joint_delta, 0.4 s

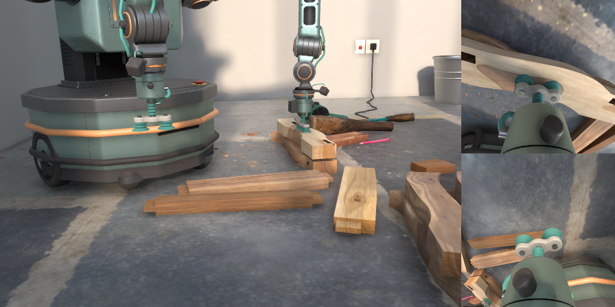R joints 118 25 34 112 41 -9 -158, 481 -230 220, 0 0 -100, -56 -83 0, 40. L joints 110 35 -11 114 1 7 22, 344 447 88, 0 0 -100, 86 -52 0, 0. Torso joints 42. Camera 1143 -680 378, -69 68 -26, 71 71 -3

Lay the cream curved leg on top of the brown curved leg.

L483502507490496504499500
